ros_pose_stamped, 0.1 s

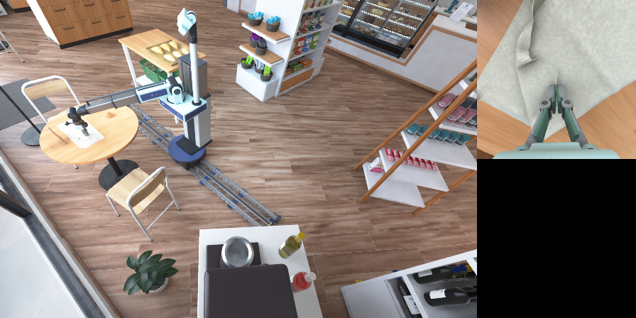R 769 -314 16, -1 -1 -100, -66 -75 1, 2. Base. Camera 1005 1376 1411, -53 -33 -78, -64 76 11
pose: {position: {x: 0.7687, y: -0.3141, z: 0.0162}, orientation: {x: 0.937, y: -0.350, z: -0.002, w: 0.007}}
gripper: {position: 0.0017}
base: {forward: 0.0000, left: 0.0000, turn_left: 0.000}

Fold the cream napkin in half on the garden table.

pose: {position: {x: 0.7718, y: -0.3101, z: 0.0322}, orientation: {x: 0.937, y: -0.350, z: -0.003, w: 0.001}}
gripper: {position: 0.0000}
